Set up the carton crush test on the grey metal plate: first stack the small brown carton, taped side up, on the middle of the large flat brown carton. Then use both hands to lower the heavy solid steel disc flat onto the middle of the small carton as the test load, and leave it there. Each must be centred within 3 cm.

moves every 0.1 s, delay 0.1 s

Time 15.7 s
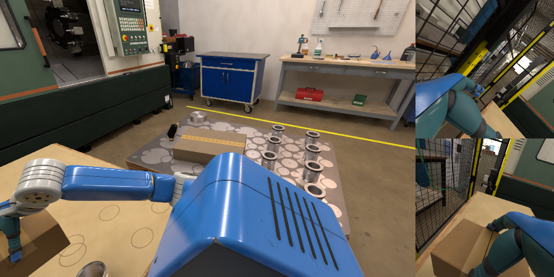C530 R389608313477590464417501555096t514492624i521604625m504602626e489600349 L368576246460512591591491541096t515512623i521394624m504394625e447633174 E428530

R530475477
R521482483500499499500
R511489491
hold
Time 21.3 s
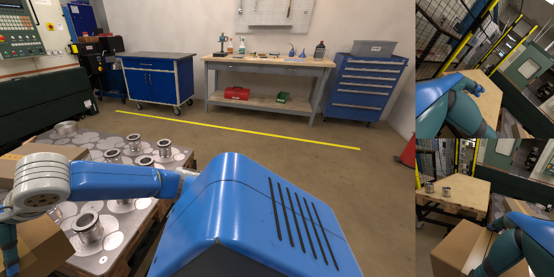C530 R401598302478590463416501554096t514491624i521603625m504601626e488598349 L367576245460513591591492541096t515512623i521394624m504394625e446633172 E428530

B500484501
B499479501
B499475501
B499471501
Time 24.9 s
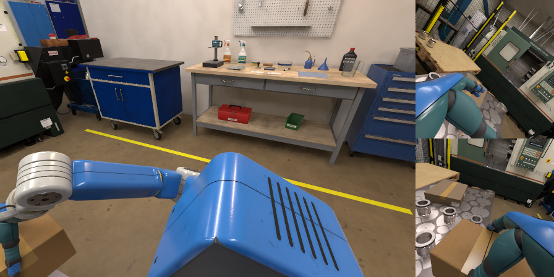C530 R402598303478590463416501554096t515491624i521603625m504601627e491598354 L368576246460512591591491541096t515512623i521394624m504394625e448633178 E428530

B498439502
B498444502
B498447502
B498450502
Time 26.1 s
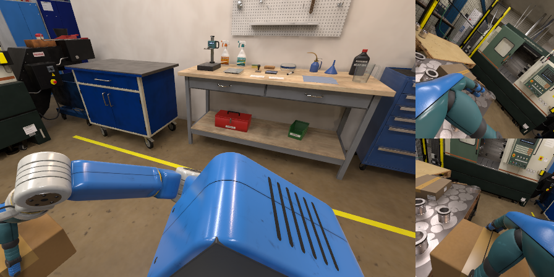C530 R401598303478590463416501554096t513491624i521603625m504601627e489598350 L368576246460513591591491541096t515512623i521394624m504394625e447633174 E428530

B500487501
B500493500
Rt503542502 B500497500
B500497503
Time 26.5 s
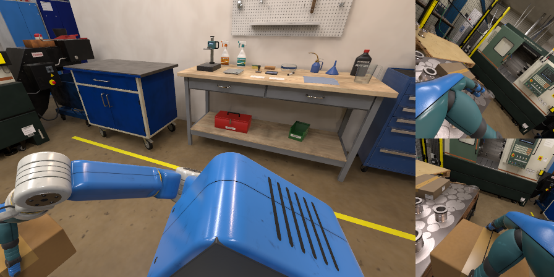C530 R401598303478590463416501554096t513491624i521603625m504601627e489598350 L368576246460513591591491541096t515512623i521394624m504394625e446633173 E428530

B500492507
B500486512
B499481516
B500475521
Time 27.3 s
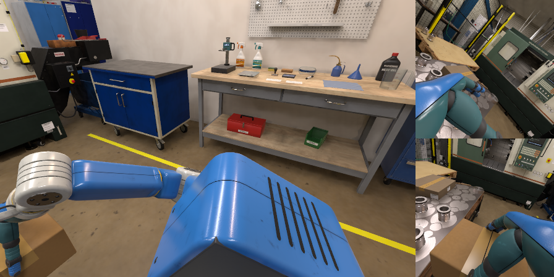C530 R402598304478591464416501554096t514491624i521603625m504601627e490598351 L368576246460512591591491541096t515512623i521394624m504394625e447633175 E428530

B501451543
B501446548
B501442551
B501439553
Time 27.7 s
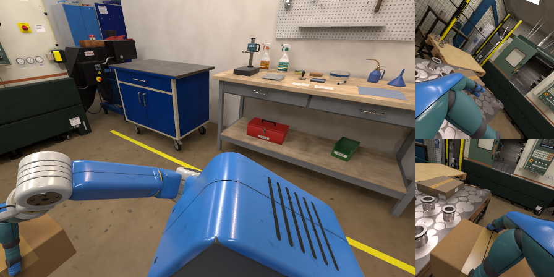C530 R402598304478591464416501554096t514492624i521603625m504601627e490598352 L368576246460512591591491541096t515512623i521394624m504394625e447633175 E428530

Rt503542502i498477504 B501435556
B502432560
B503430562
B503427564
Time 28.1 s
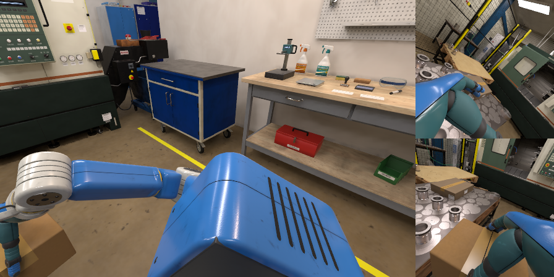C530 R402598304478591464416501554096t515492624i521604625m504601627e488598354 L368576246460512591591491541096t515512623i521394624m504394625e449633177 E428530

B502426565
B502423567
B503422568
B503420569
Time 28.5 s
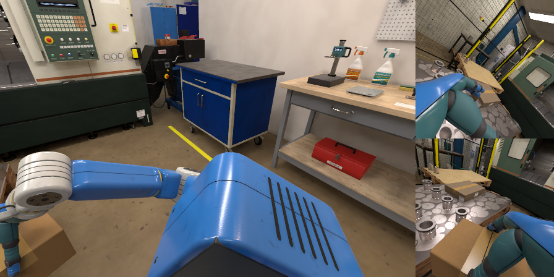C530 R401598304478591464416501554096t515492624i520604625m504601627e488598354 L368576246460512591591491541096t515512623i521394624m504394625e449633177 E428530

B503420570
B503420570
B503422568
B503423568
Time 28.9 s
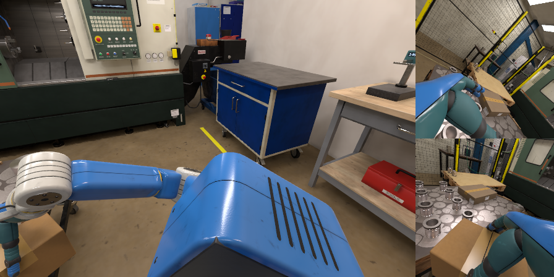C530 R401598303478590463416501554096t515492624i520604625m504601627e489598351 L368576246460512591591491541096t515512623i521394624m504394625e446633174 E428530

B503424567
B503424567
Rt501542502i500477504 B503427564
B503429562
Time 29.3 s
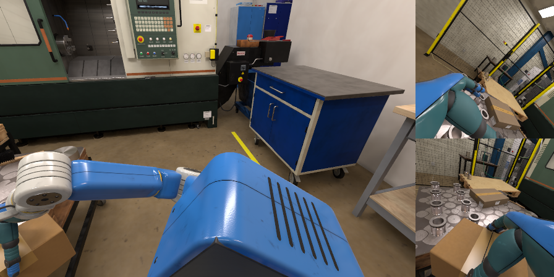C530 R401598303478590463416501554096t515492624i520604625m504601627e489598351 L368576246460512591591491541096t515512623i521394624m504394625e447633174 E428530

B502431560
B502435557
B501439554
B501442551
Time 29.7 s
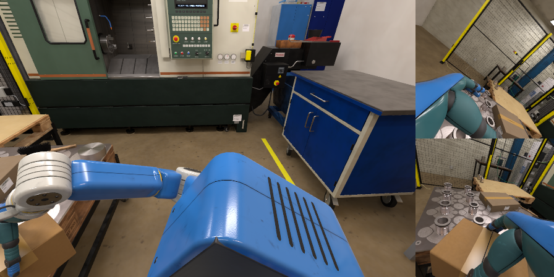C530 R401598303478590463416501554096t515492624i521603625m504601627e488598353 L368576246460513591591491541096t515512623i521394624m504394625e449633176 E428530

B501445548
B501450544
Rt500542502 B501455540
B500459536
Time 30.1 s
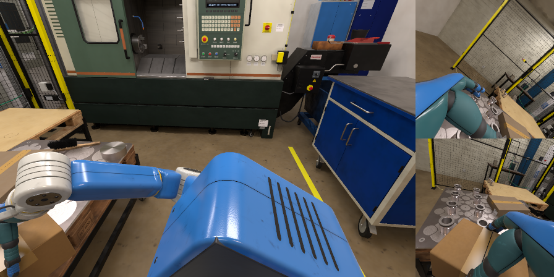C530 R401598303478590463416501554096t515492624i521603625m504601627e488598352 L368576246460512591591491541096t515512623i521394624m504394625e448633175 E428530

B500464531
B500469527
B500475522
B500480517
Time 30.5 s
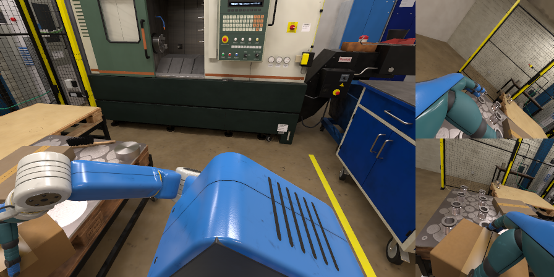C530 R401598303478590463416501554096t514492624i521603625m504601627e488598351 L368576246460512591591491541096t515512623i521394624m504394625e447633175 E428530

B500486513
B500491508
hold
B501495501
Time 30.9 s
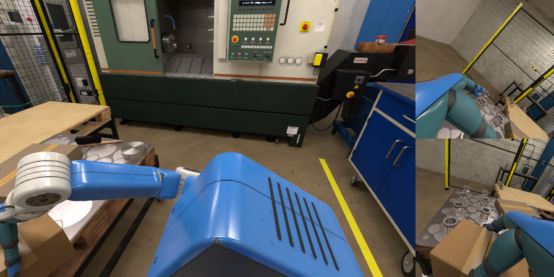C530 R401598303478590463416501554096t514492624i521603625m504601627e489598350 L368576246460513591591491541096t515512623i521394624m504394625e447633173 E428530

B503491501
B505483502
B507476502
B509468503
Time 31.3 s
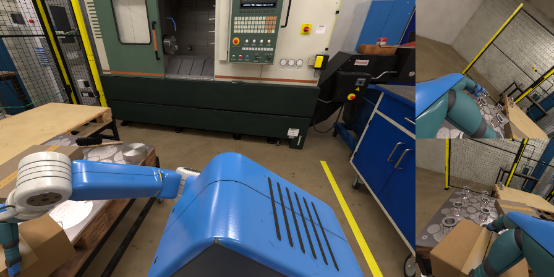C530 R402598304478591464416501554096t514492624i521603625m504601627e490598352 L368576246460512591591491541096t515512623i521394624m504394625e447633176 E428530

B510462504
B512457504
B514451505
B515447506
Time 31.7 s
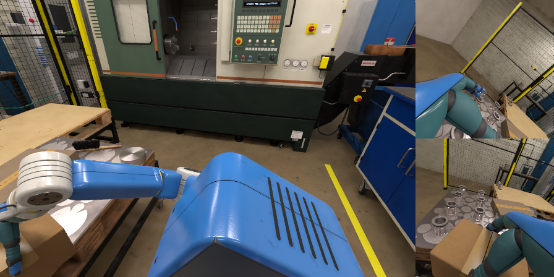C530 R402598304478591464416501554096t514492624i521603625m504601627e490598352 L368576247460512591591491541096t515512623i521394624m504394625e447633176 E428530

B516442506
B518438506
B519434507
B520431507
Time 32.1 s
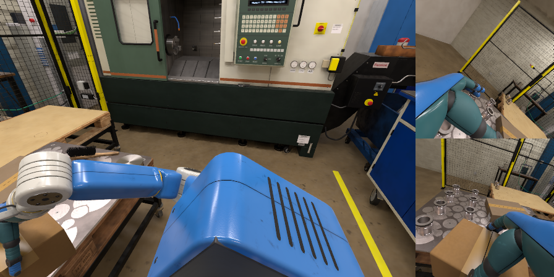C530 R402598304478591464416501554096t514492624i521603625m504601627e490598352 L368576246460512591591491541096t515512623i521394624m504394625e447633175 E428530

B520429507
Rt502542502 B521426507
B521425508
B521426508
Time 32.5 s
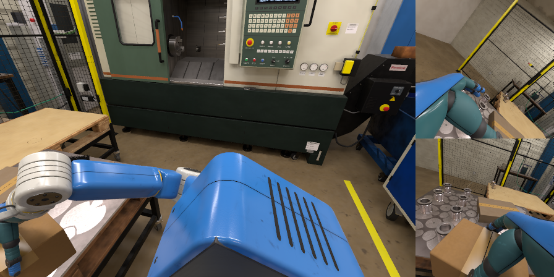C530 R402598304478591464416501554096t514492624i521603625m504601627e490598352 L368576246460512591591491541096t515512623i521394624m504394625e447633175 E428530

B521427507
B521427507
B520429507
B519431507
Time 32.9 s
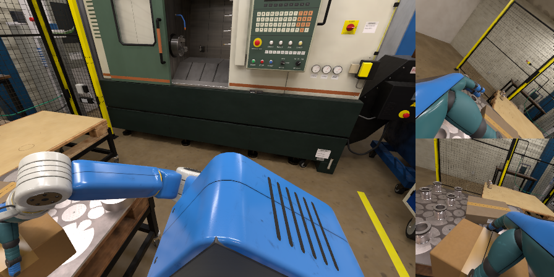C530 R401598303478590463416501554096t514492624i521603625m504601627e490598351 L368576246460513591591491541096t515512623i521394624m504394625e447633174 E428530

B518434507
B518438507
B516443506
B515448505
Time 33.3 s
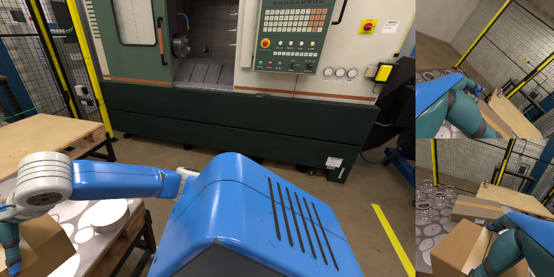C530 R401598303478590463416501554096t514492624i521603625m504601627e489598350 L368576246460513591591492541096t515512623i521394624m504394625e446633174 E428530

B513454505
Rt503542502i499478504m500478499 B512460504
B510465503
B508472503
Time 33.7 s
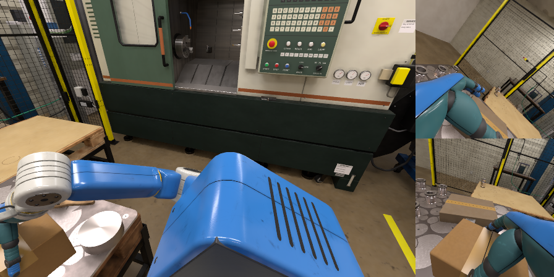C530 R401598303478590463416501554096t514492624i521603625m504601627e489598350 L368576246460513591591491541096t515512623i521394624m504394625e447633173 E428530

B506479502
B504486502
B501493501
hold
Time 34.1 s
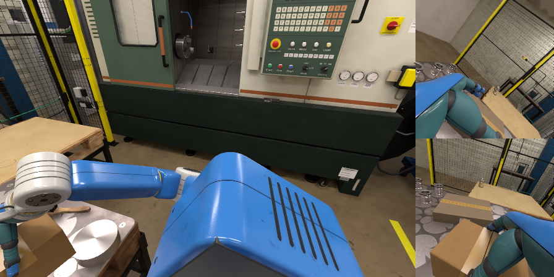C530 R401598303478590463416502554096t515492624i521604625m503601627e489598349 L368576245460513591591491541096t515512623i521394624m504394625e447633173 E428530

hold
hold
hold
hold
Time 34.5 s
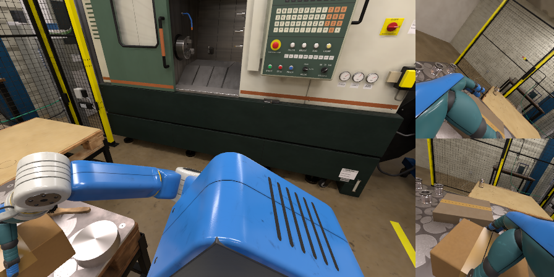C530 R401598303478590463416501554096t515492624i520604625m503601627e489598351 L368576246460512591591491541096t515512623i521394624m504394625e447633174 E428530

hold
hold
Rt501542502
hold
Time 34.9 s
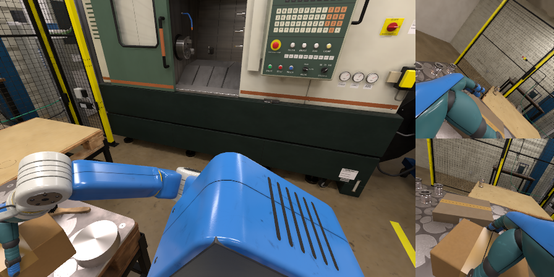C530 R402598303478590463416501554096t515492624i520604625m503601627e490598351 L368576246460512591591491541096t515512623i521394624m504394625e447633174 E428530

hold
E504501
E521504
E549509
E583515
Rt500542502 E615520
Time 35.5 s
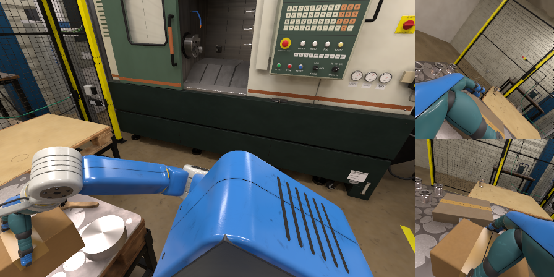C531 R407598310476590465419501559096t515492624i520604625m503601627e498598352 L369575255466512593593491535096t515512623i521394624m504394625e443633178 E432531

E638524
E651527
E651527
E638525
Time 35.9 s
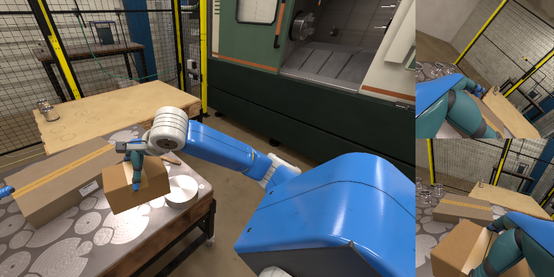C536 R459596347462590481459501591096t514492624i520604625m503601627e559596339 L399574318516512598598491485096t515512623i521394624m504394625e426631215 E461536

E614520
E580514
hold
hold
